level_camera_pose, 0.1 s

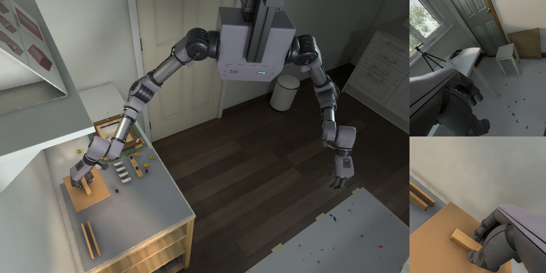R -467 1052 627, -3 100 -2, -81 -3 -59, 13, tips 15 31 124, 21 59 126, 5 59 125, -12 42 56, -28 40 51. L 647 940 634, -1 100 -1, -3 1 100, 34, tips 15 -23 124, 23 -71 125, 5 -71 125, -11 -40 66, -27 -38 60. Base. Camera 1142, 6 73 68, 100 -8 0
R383763407497600498419497441013t500500500i500500500m500500500r500500500l500500500 L662735409499600499497501600034t500500500i500500500m500500500r500500500l500500500 B500500500

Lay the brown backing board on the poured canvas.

R385763405497600498422497437000t502515495i499491497m500494497 L662735408499600499497501600034m500500499l500500499
